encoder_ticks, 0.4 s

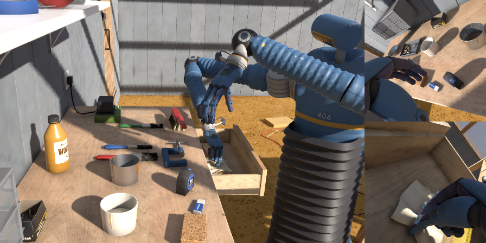R joints 77 93 -88 141 85 -42 -16, 416 -354 19, -1 -1 -100, 50 87 -1, 4, tips 16 27 144, 15 57 142, 6 35 76, -9 31 69. L joints 108 13 -74 93 64 -99 74, 741 -139 386, 0 0 -100, -100 0 0, 116, tips 15 27 139, 23 -111 142, 6 -111 142, -10 -112 137. Torso joints 242. Camera 1622 431 742, -73 -59 -35, -64 77 3
2921,3111,1051,3650,3018,1570,1862,4,16,27,144,15,57,142,6,35,76,-9,31,69,3279,2193,1203,3101,2775,917,2890,116,15,27,139,23,-111,142,6,-111,142,-10,-112,137,242

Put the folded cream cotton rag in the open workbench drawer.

2927,3121,1063,3655,3039,1559,1852,12,15,20,144,15,64,142,6,34,80,-9,31,70,3279,2193,1203,3101,2775,917,2890,116,15,27,139,23,-111,142,6,-111,142,-10,-112,137,242
